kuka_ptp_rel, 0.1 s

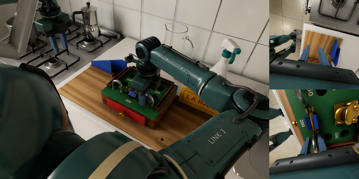R joints 83 23 -87 98 84 -91 -15, 440 -52 1013, -1 0 -100, 100 -1 -1, 26. L joints 116 68 -107 113 -79 92 -46, 404 314 1118, 0 0 -100, 100 0 0, 31. Torso joints 480. Base. Camera 18 -277 1515, 61 39 -69, 55 -83 2

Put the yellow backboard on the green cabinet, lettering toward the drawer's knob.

R: PTP_REL {A1 0.50, A2 0.01, A3 0.42, A4 0.10, A5 0.54, A6 -0.56, A7 0.06}
